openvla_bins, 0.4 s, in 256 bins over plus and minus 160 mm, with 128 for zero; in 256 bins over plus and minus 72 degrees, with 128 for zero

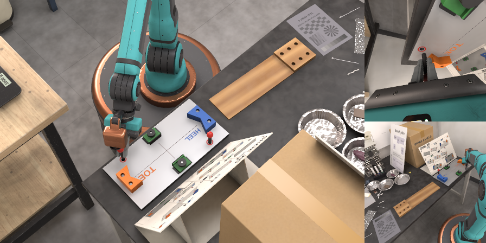R -193 100 1653, -8 92 39, 98 14 -14, 10. Camera 1528, -4 -51 -86

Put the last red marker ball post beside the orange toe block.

128 130 132 128 128 128 0
